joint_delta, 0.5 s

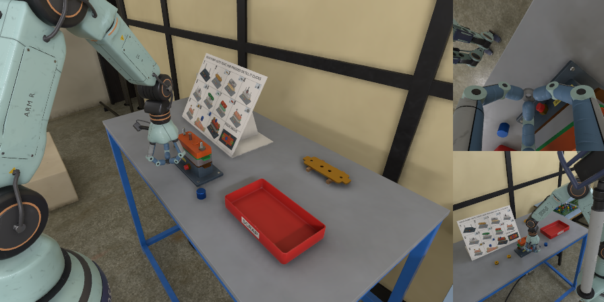R joints -38 24 113 -4 39 28, 347 277 53, -1 1 -100, 97 23 -1, 16, tips 0 -17 132, 14 8 131, -13 7 132. Torso joints 307. Base. Camera 185 -496 568, 37 76 -53, 89 -46 -4

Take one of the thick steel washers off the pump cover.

R504553529491418507485t500504497i496497497m505496496 B500500500
